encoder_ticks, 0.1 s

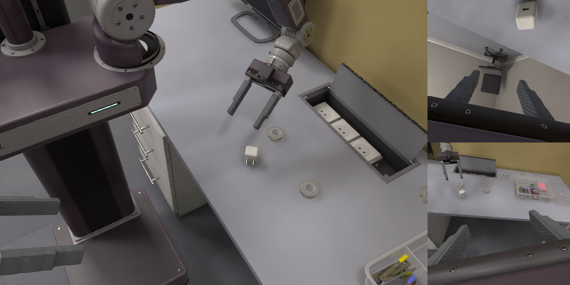R joints 14 28 122 66 65 10, 392 -44 1134, 9 83 -55, 94 11 32, 110. L joints 88 82 68 22 86 11, 166 421 910, 33 -79 -51, 93 38 2, 70. Torso joints 775. Camera 708 22 1620, -55 31 -77, 49 87 0
2203,2363,3441,2801,2786,2165,110,3045,2984,2827,2294,3031,2172,70,775

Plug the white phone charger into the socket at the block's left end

2203,2363,3441,2801,2785,2165,110,3112,2973,2862,2371,3004,2198,70,775
